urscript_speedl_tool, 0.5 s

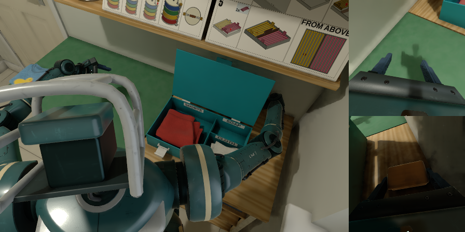R 303 894 710, -67 61 43, 54 0 84, 98. L -300 769 758, 60 69 41, 11 44 -89, 77. Base. Camera 1679, 1 82 58, 100 -1 0

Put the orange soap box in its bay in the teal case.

speedl(in_tool([-0.042, -0.013, -0.056, 0.03, -0.19, -0.03]), a=5) # right
rq_move(33) # right
speedl(in_tool([0.000, 0.000, 0.000, 0.00, 0.00, 0.00]), a=5) # left
rq_move(76) # left
set_base([0.000, 0.000, 0.000])
